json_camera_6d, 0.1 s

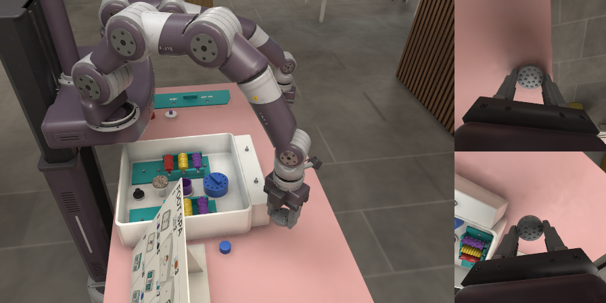R 136 159 912, 0 75 66, 74 45 -51, 51. L 206 -145 1449, 0 76 65, 98 14 -16, 50. Base. Camera 1637, 0 -75 -66
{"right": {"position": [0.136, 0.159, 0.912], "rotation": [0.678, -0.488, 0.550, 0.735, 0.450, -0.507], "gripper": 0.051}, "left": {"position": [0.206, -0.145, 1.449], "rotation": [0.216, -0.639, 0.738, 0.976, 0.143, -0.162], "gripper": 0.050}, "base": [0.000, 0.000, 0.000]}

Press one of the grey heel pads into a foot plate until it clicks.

{"right": {"position": [0.136, 0.159, 0.912], "rotation": [0.678, -0.488, 0.550, 0.735, 0.450, -0.507], "gripper": 0.041}, "left": {"position": [0.206, -0.145, 1.449], "rotation": [0.216, -0.639, 0.739, 0.976, 0.142, -0.162], "gripper": 0.040}, "base": [0.000, 0.000, 0.000]}
